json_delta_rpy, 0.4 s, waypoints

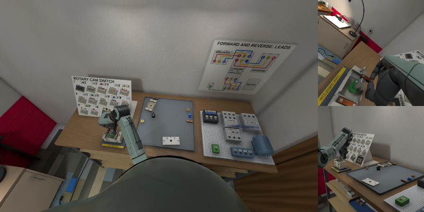R 442 417 64, 8 5 -100, 5 100 6, 0, tips 23 43 129, 25 69 130, 8 53 78, -14 51 69. Base. Camera 103 16 833, 60 13 -79, 21 -98 0

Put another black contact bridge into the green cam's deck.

{"arm": {"position": {"x": -3.6, "y": 0.6, "z": -5.0}, "rotation": {"roll": 1.5, "pitch": -1.1, "yaw": -0.5}, "thumb": {"thumb_x": 0.0, "thumb_y": 2.4, "thumb_z": -1.5}, "index": {"index_x": 0.6, "index_y": -3.4, "index_z": -1.9}, "middle": {"middle_x": 0.0, "middle_y": 0.0, "middle_z": -0.1}, "ring": {"ring_x": 0.0, "ring_y": 0.1, "ring_z": 0.0}}}
